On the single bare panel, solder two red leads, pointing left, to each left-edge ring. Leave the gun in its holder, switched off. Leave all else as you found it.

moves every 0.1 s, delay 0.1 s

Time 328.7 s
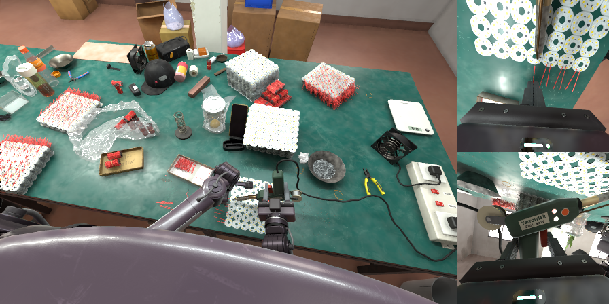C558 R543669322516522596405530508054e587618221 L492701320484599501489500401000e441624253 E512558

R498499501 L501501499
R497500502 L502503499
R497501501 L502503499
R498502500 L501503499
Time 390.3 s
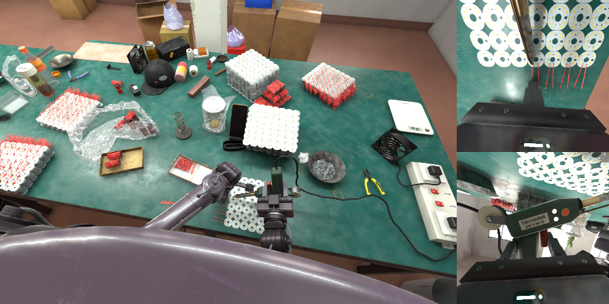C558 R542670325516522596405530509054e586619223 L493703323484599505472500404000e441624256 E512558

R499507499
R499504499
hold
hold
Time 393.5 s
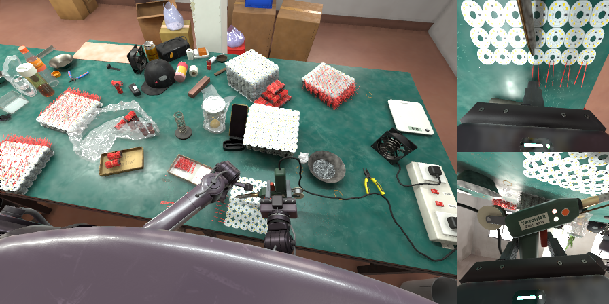C558 R545669324516522596405530509054e588618222 L492702323484599505472500404000e441624256 E512558

R521505498490508508500 L499495499
R524505497489509509500 L499496498
R523506496489509509500e513493498 L500498499
R522507495489509509500
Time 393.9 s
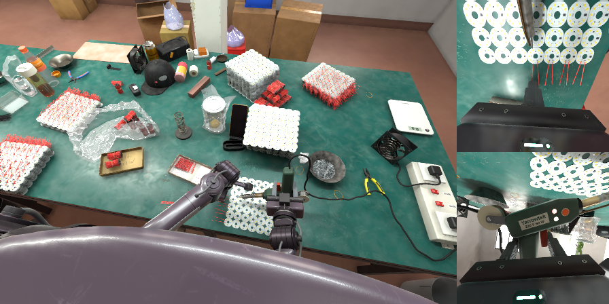C558 R553672324522535591404522515054e591616220 L492701323484599504472500404000e440624255 E512558

R522506494489509509500
R521507493488509509500
R520508492488509509500
R519509491489509509500
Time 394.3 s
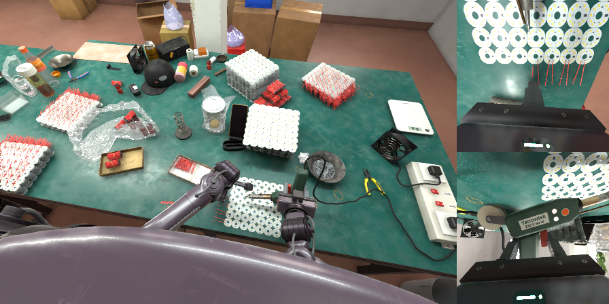C558 R563676322527555579404511526054e597613218 L492701323484599504472500404000e440624255 E512558

R519510490489509509500
R519510489489509509500
R518510488489509509500
R517510487488509509500
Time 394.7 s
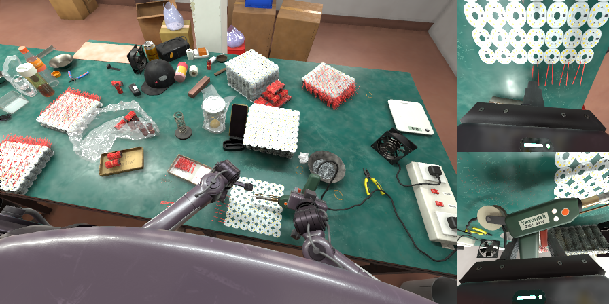C558 R572681318529571564408503538054e601609215 L492701323484599505472500404000e440624255 E512558

R516510486488509509500e496500486
R513511485489509509500e489505485
R512512485489509509500e479511486
R511511484488509509500e471515488
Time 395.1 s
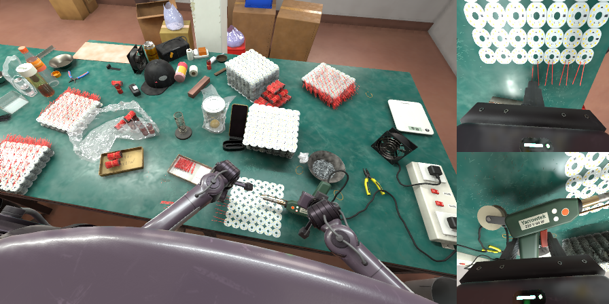C558 R579687312525585546414498551054e599609208 L492701323484599505472500404000e440624255 E512558

R510511483488509509500e466516492
R510512482488509509500e463517497
R510512483489509509500e461518504
R509511482489509509500e460517510
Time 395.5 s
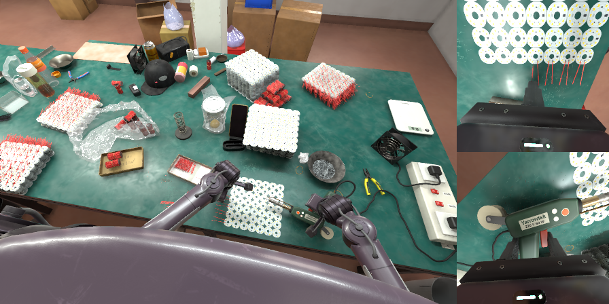C558 R585693305517595526422497563054e585616204 L492701323484599505472500404000e440624255 E512558

R507511482488509510500e462515517
R506511482488509510500
R505511483489509509500
R501511489493505505500
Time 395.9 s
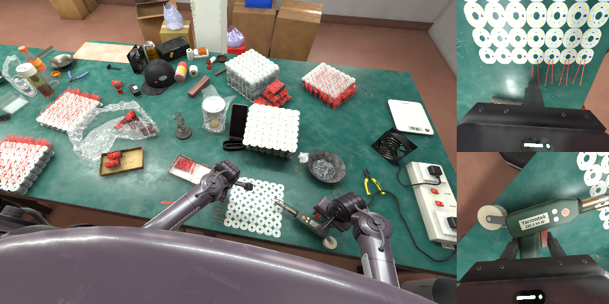C558 R589698297505600507432498574054e569622210 L492701323484599505472500404000e440624255 E512558

R498510496
R499507499
R500505499500501500515
R498502499500500501513
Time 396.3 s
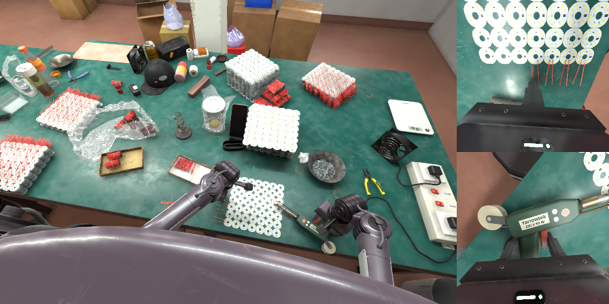C558 R590704294501600501436500577054e567623213 L492701323484599505472500404000e440624255 E512558

R498502499
R499502499500500500500
hold
hold
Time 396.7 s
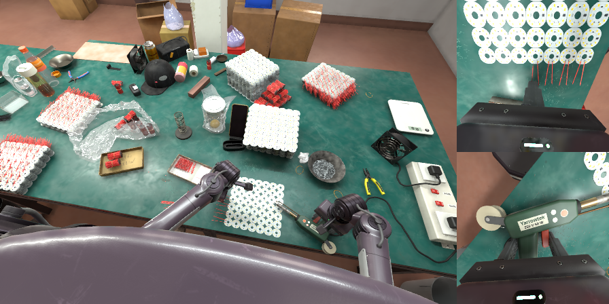C558 R589704295501600501436500577065e567623213 L492701323484599505472500404000e441624255 E512558

hold
hold
hold
hold
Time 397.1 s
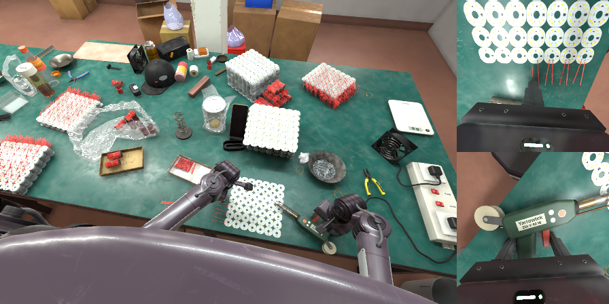C558 R589704295501600501436500577066e567623213 L492701323484599505472500404000e441624255 E512558

R501502497500500500467
hold
hold
hold
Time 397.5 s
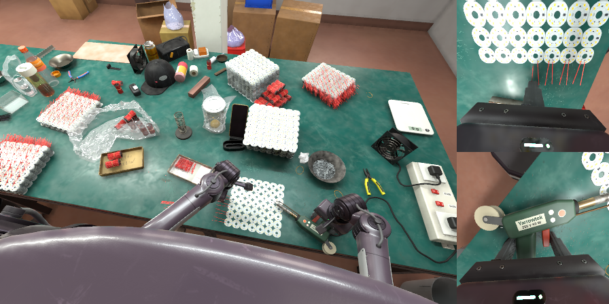C558 R589704295500600501436499577066e567623213 L492701323484599505472500404000e441624255 E512558

hold
hold
hold
hold
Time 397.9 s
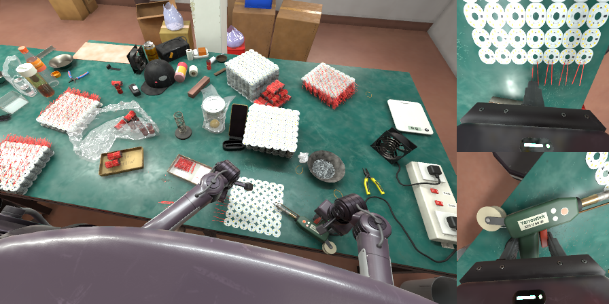C558 R590704294501600500436501577054e567623214 L492701323484599505472500404000e440624256 E512558

hold
hold
R498501501501500501514
R497501501501500501513
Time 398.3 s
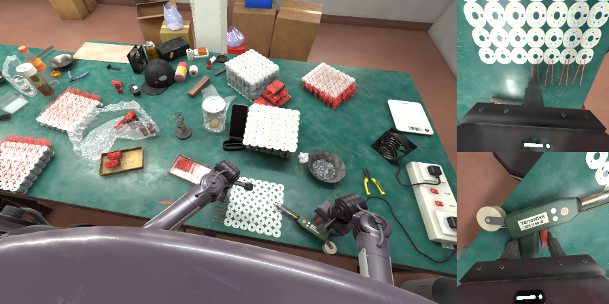C558 R590704294501600500436501577054e567623214 L492701323484599505472500404000e441624256 E512558

hold
hold
hold
hold
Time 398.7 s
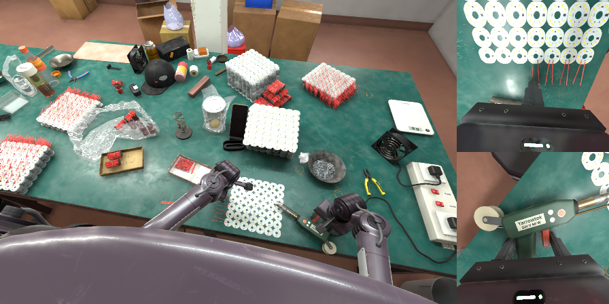C558 R589704295500600500436500577066e567623214 L492701323484599504472500404000e441624255 E512558

hold
R501502497
hold
hold
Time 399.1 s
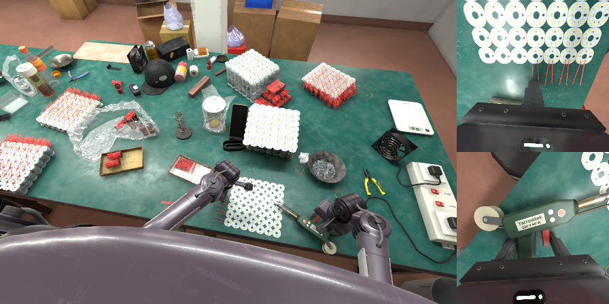C558 R589704295500600501436499577066e567623214 L492701323484599505472500404000e441624255 E512558

R501502497500500500467
hold
hold
hold
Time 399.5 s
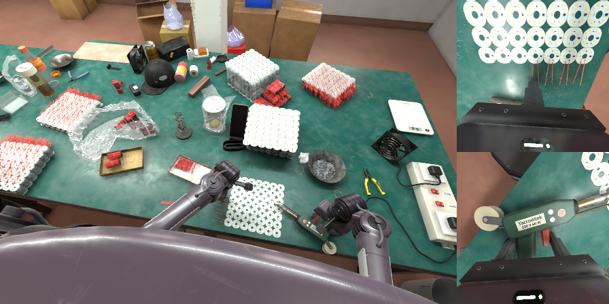C558 R589704295500600501436499577066e567623214 L492701323484599505472500404000e441624255 E512558

hold
hold
hold
hold
